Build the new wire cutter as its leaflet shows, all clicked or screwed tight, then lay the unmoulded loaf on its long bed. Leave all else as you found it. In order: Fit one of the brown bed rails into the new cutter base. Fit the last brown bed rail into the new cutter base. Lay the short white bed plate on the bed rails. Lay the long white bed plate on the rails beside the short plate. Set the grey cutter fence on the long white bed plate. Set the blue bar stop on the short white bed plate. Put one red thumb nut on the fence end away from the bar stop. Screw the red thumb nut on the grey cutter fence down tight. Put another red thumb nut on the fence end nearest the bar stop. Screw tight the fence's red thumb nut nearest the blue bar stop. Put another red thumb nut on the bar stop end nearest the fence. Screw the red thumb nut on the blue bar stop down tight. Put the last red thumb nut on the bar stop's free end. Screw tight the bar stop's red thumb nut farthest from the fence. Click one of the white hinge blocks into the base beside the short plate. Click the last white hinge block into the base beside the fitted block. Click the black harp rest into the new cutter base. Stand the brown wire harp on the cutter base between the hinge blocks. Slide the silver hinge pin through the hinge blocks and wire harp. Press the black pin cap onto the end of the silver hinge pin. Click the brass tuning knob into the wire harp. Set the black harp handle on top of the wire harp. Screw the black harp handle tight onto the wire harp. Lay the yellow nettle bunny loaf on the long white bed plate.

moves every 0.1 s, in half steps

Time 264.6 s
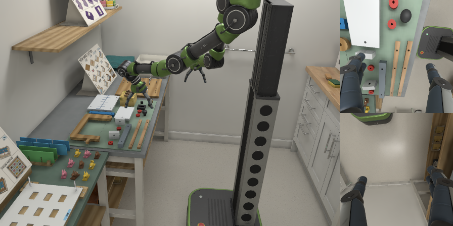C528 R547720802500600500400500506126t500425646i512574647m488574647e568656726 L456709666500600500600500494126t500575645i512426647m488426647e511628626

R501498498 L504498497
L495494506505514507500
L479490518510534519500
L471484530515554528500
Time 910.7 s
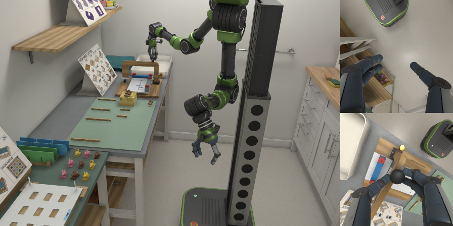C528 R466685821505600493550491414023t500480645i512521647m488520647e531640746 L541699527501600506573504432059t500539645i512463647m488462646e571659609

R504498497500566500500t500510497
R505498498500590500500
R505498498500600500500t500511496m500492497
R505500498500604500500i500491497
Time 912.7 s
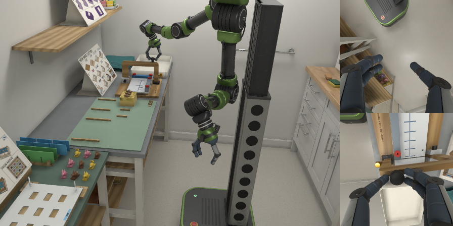C528 R467686820490600501401490504033t500475646i512526647m488524647e516618759 L541699527501600506573504432059t500539645i512463647m488462646e571659609

R504496497500500500500
Rt500499500
hold
hold
R500496500500452500500
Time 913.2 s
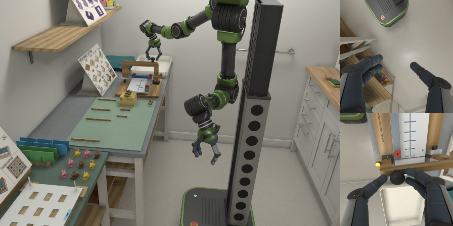C528 R467686820490600501401490504038t500472646i512527647m488527647e516618759 L541699527501600506573504432059t500539645i512463647m488462646e571659609

R497496501500404500500
R499496502500368500500
R500494500501358498500
R503496499501354498500
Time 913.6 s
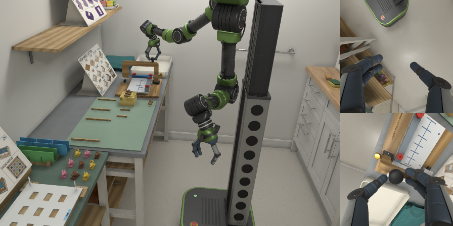C528 R467685821491599494418489444038t500472646i512527647m488527647e519627753 L541699527501600506573504432059t500539645i512463647m488462646e571659609

R503496499503352499500
R503498499503352499500
R502498501503354499500
R500498500502354501500
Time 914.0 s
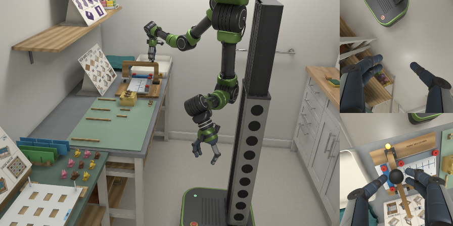C528 R466685820499599489488489401038t500472646i512527647m488527647e526636748 L541699527501600506573504432059t500539645i512463647m488462646e571659609

R500496500502362501500t500505500i500496500m500495500
R500496500504400502500i500495500m500494500
Rt500505500i500495500m500494500
R503498499502480501500t500505500i500495500m500494500
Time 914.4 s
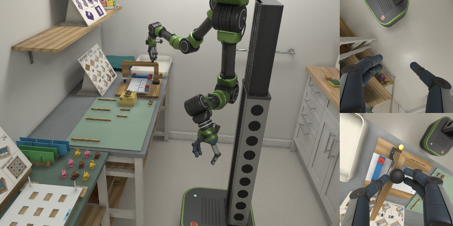C528 R466685821505600492549490413029t500476646i512523647m488522647e530639747 L541699527501600506573504432059t500539645i512463647m488462646e571659609

Rt500505500i500495500m500494500
Rt500505500i500495500m500494500
Rt500504499i500497499m500497499
Rt500508496i500494497m500494497
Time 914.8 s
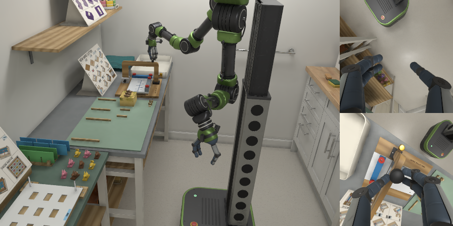C528 R466685821505600492551491414024t500479646i512521647m488519647e530639747 L541699527501600506573504432059t500539645i512463647m488462646e571659609

Rt500513494i500491496m500490495
Rt500513495i500490497m500490496
R504498497500506500500
R504496497500538500500
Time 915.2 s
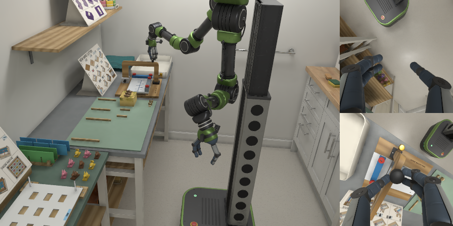C528 R466685821505600492549490413022t500480645i512520646m488518646e530639747 L541699527501600506573504432059t500539645i512463647m488462646e571659609

R504498497500574500500
R505498498500600500500
R505498498500612500500
R505498498502616501500
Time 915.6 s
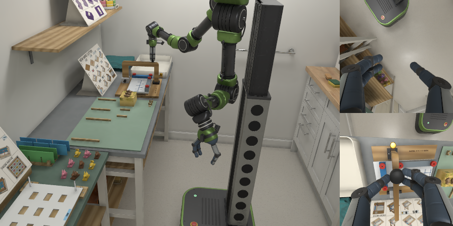C528 R467685820499599490495490401022t500480645i512520646m488518646e527637747 L541699527501600506573504432059t500539645i512463647m488462646e571659609

R505498498502616501500
R504498497500616500500
R504498497500616500500
R504498497501616498500
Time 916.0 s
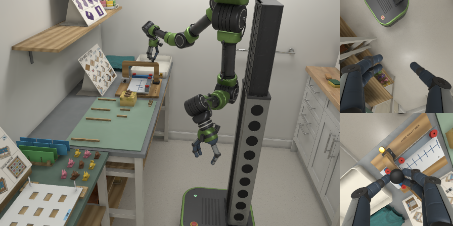C528 R467685820493599493434490425022t500480645i512520646m488518646e522631750 L541699527501600506573504432059t500539645i512463647m488462646e571659609

R504498497501610498500
R502498496501580498500
hold
R501498498
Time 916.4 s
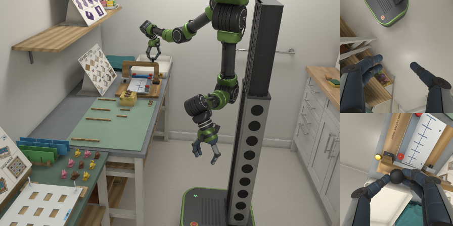C528 R467685820492600497409491459022t500480645i512520646m488518646e518625755 L541699527501600506573504432059t500539645i512463647m488462646e571659609

hold
hold
hold
R502500496499522502500t500515494i500488496m500488496
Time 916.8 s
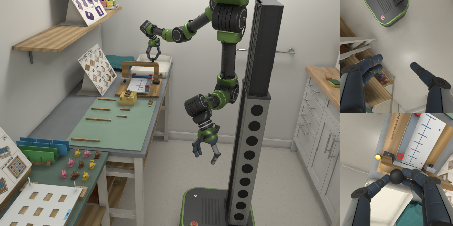C528 R467685820491600497409491460022t500480645i512520646m488518646e518624755 L541699527501600506573504432059t500539645i512463647m488462646e571659609

R502500496499540502500t500516494i500487496
R502500496500538500500
hold
hold
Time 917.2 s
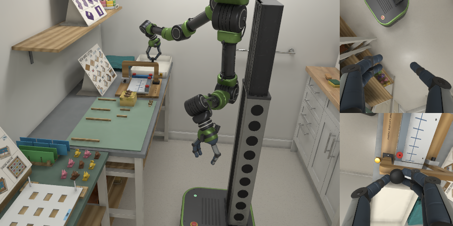C528 R467686820491600498403491477022t500480645i512520646m488518646e517621757 L541699527501600506573504432059t500539645i512463647m488462646e571659609

hold
hold
R502498496500522500500
R502498496500540500500
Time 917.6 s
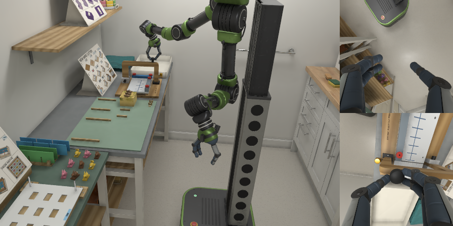C528 R467686820491600499402491483022t500480645i512520646m488518646e516621757 L541699527501600506573504432059t500539645i512463647m488462646e571659609

R502498496500538500500
R501498498500524500500
hold
hold
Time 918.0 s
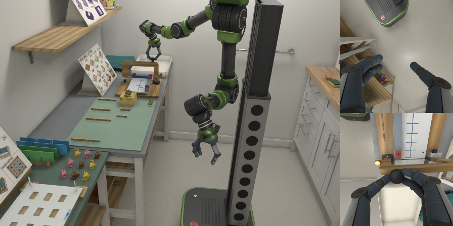C528 R467686820491600500400491497022t500480645i512520646m488518646e515618759 L541699527501600506573504432059t500539645i512463647m488462646e571659609

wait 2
Rt500508497i500493498m500494498
Rt500501500i500499500m500499500
Rt500499500i500502500m500502500
Rt500498500i500503500m500503500
Rt500497500i500504500m500504500
Rt500495500i500505500m500507500
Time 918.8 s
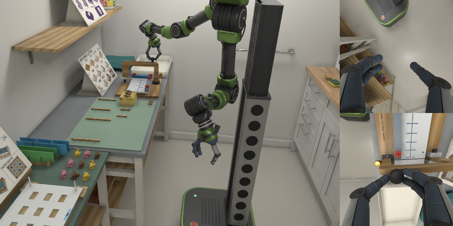C528 R467686820491600500400491497028t500477645i512523646m488521646e515618759 L541699527501600506573504432059t500539645i512463647m488462646e571659609

Rt500494500
Rt500497500
hold
hold
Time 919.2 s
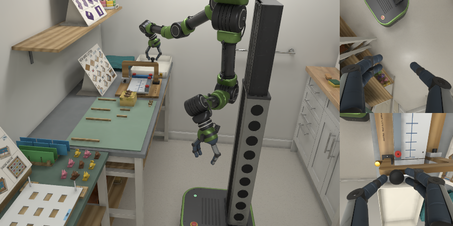C528 R467686820491600500400491497037t500472645i512526647m488526646e515618759 L541699527501600506573504432059t500539645i512463647m488462646e571659609

R504498497499476502500
R501496498499432502500
R500496500502390501500
R500496500502368501500
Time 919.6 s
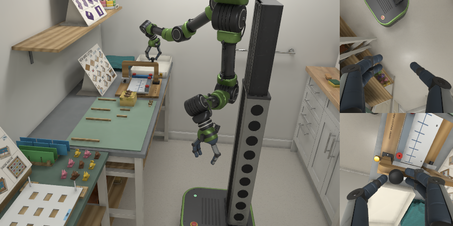C528 R467686821490599496410489458037t500472645i512527647m488527646e517623756 L541699527501600506573504432059t500539645i512463647m488462646e571659609

R503496499503360499500
R503496499503358499500
R503496499503356499500
R502498501503356499500
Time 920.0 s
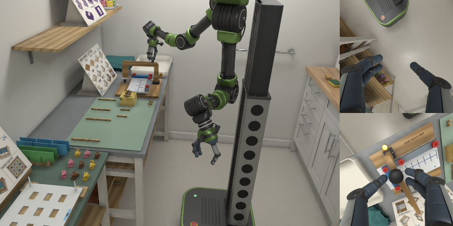C528 R466685820497599490470489405037t500472645i512527647m488527646e524633749 L541699527501600506573504432059t500539645i512463647m488462646e571659609

R500498500503358499500
R500498500502358501500
R500496500504382502500t500504500i500495500m500495500
R502496501504426502500
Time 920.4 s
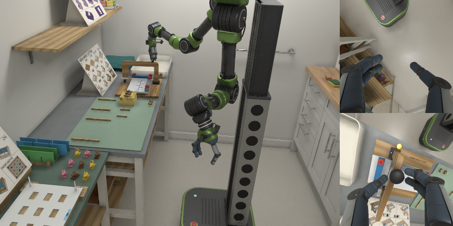C528 R466685821504600491543490410034t500474645i512525647m488525646e529638747 L541699527501600506573504432059t500539645i512463647m488462646e571659609

Rt500504500i500495500m500495500
Rt500504500i500495500m500495500
Rt500504500i500495500m500495500
Rt500504500i500499500m500495500
Rt500499500i500501500m500495500
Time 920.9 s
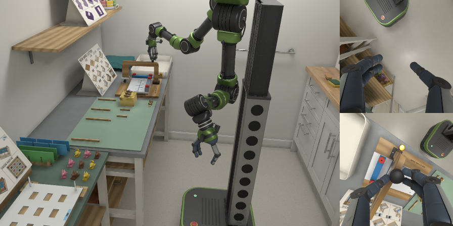C528 R466685821505600492551491414025t500478645i512521647m488519647e531639747 L541699527501600506573504432059t500539645i512463647m488462646e571659609

Rt500505498i500494498m500496498
Rt500511496i500489497m500492497
Rt500512496
R501498498500512500500m500492497
R504500497500532500500
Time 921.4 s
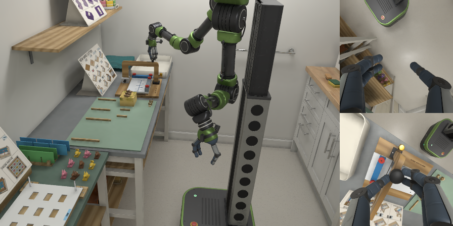C528 R466685821504600492548491413022t500479645i512519647m488518646e530639747 L541699527501600506573504432059t500539645i512463647m488462646e571659609

R504500497500538500500
R503500499500530500500t500513496i500490497m500491497
Rt500514495i500489496m500490496
Rt500516494i500487496m500488496
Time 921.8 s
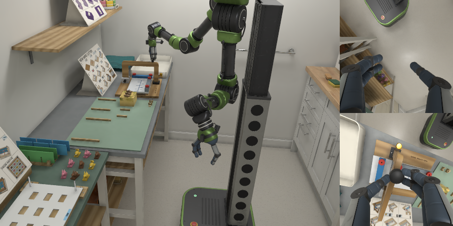C528 R466685821503600491534491406022t500480644i512519646m488517646e529639747 L541699527501600506573504432059t500539645i512463647m488462646e571659609

hold
hold
R504500497500522500500
R504500497500540500500
R504500497500538500500
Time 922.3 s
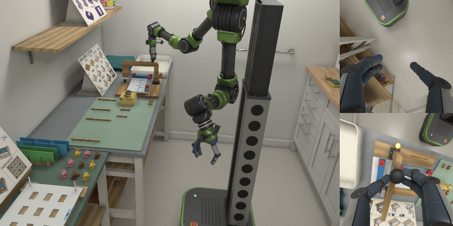C528 R466685821502600491525490404021t500480644i512519646m488517646e529638747 L541699527501600506573504432059t500539645i512463647m488462646e571659609

R503500499500524500500
R503500499
hold
hold
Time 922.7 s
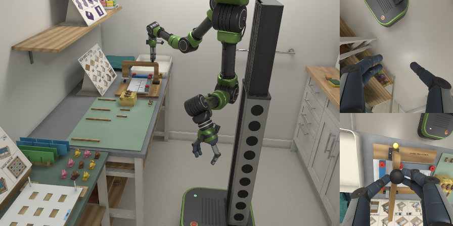C528 R466685821501600490516490402021t500480644i512519646m488518646e528638747 L541699527501600506573504432059t500539645i512463647m488462646e571659609

R503500499500524500500
R503500499500542500500
R503500499500540500500
hold
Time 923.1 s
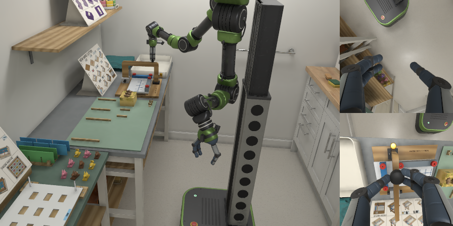C528 R467685821500600490501490400021t500480644i512518646m488519647e527637747 L541699527501600506573504432059t500539645i512463647m488462646e571659609

Rt500514495i500489496m500485494
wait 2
Rt500511496i500492497m500488496
Rt500504499i500497499m500496499
Rt500499500i500501500m500501500
Rt500498500i500502500m500502500
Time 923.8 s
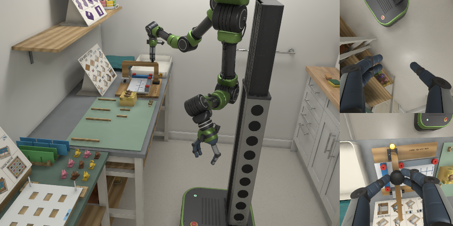C528 R467685821500600490496490401023t500479644i512518646m488521647e527637748 L541699527501600506573504432059t500539645i512463647m488462646e571659609

Rt500497500i500503500m500503500
Rt500496500i500504500m500504500
Rt500491501i500510500m500507500
Rt500493501i500510500
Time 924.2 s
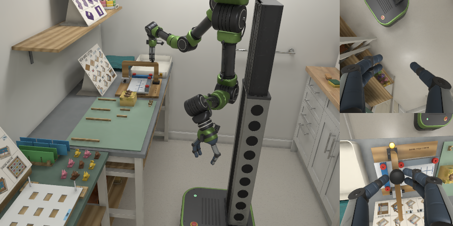C528 R466686821500600490496490401033t500474645i512524646m488525647e526636748 L541699527501600506573504432059t500539645i512463647m488462646e571659609

Rt500496501i500507500
Ri500502500
Ri500499500
hold
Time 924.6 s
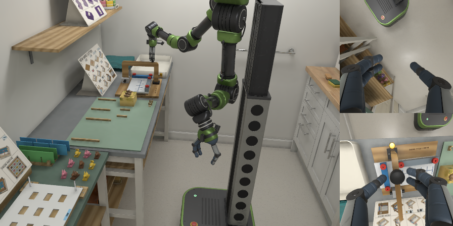C528 R467686821500600490496490401042t500470645i512529647m488529647e527636748 L541699527501600506573504432059t500539645i512463647m488462646e571659609

hold
R502484496
R501466494t500496500i500504500m500504500
R496448482t500487500i500513500m500512500
R490440463502500501500t500479500i500520500m500520500
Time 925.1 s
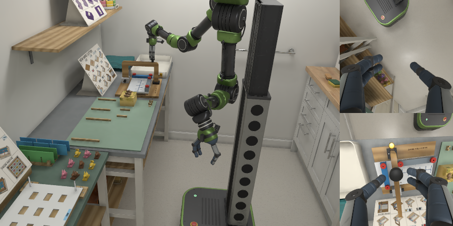C528 R466682820500600490496490401050t500466646i512533647m488533647e526636747 L541699527501600506573504432059t500539645i512463647m488462646e571659609

R476452429503502499500t500475500i500525500m500525500
R464468400503502499500t500473500i500527500m500527500
R456484380503502499500t500479499i500522499m500522499
R454494372504502500500t500487499
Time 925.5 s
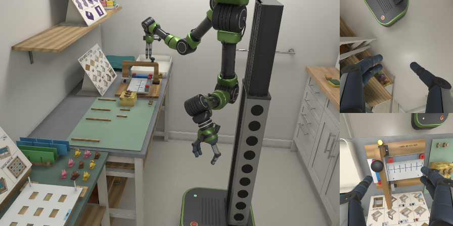C528 R461675806500600492495492400112t500435646i512564647m488563647e525640740 L541699527501600506573504432059t500539645i512463647m488462646e571659609

R453502370
R453506370503502499500t500498500i500502500m500502500
R454512372503502499500
R454518372
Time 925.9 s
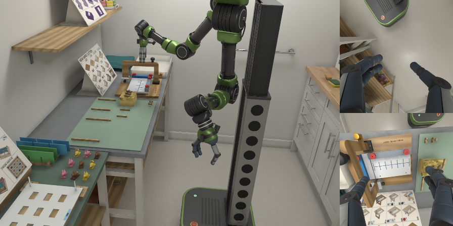C528 R452676785500600495494495400123t500429645i512570646m488569647e524643729 L541699527501600506573504432059t500539645i512463647m488462646e571659609

R453522374502502501500
R454526375502502501500
R456534376503502499500
R455542378
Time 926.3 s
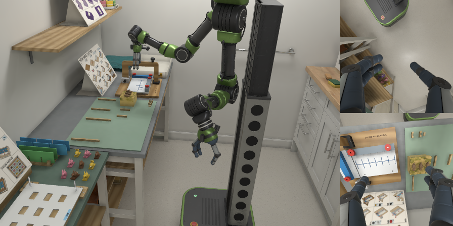C528 R444681764500600496493496400123t500429645i512570646m488569647e522645720 L541700527501600506573504432059t500539645i512463647m488462646e571659609

R457552383503500499500
R459560388504500502500
R461574397504502502500
R466584408
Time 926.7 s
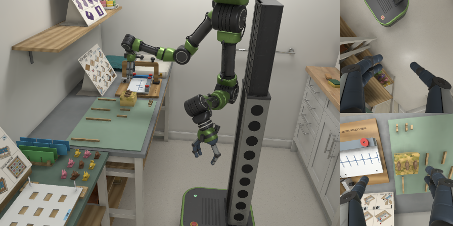C528 R436691745500600499492499400123t500429645i512569647m488569647e519644712 L541700527501600506573504432059t500539645i512463647m488462646e571659609

R475590431
R485588451
R493572474
R498550487
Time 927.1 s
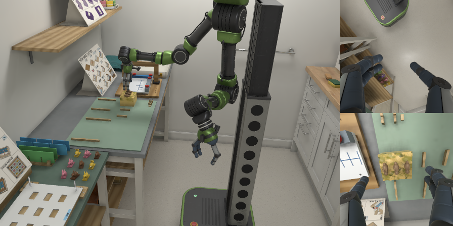C528 R432706735500600499491499400123t500429645i512569647m488569647e516643709 L541700527501600506573504432059t500539645i512463647m488462646e571659609

R502528496
hold
hold
hold
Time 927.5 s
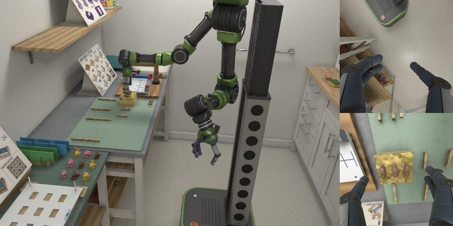C528 R432710735500600499492499400123t500429645i512569647m488569647e516643709 L541700527501600506573504432059t500539645i512463647m488462646e571659609

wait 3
R501498503
hold
R501498503
hold
hold
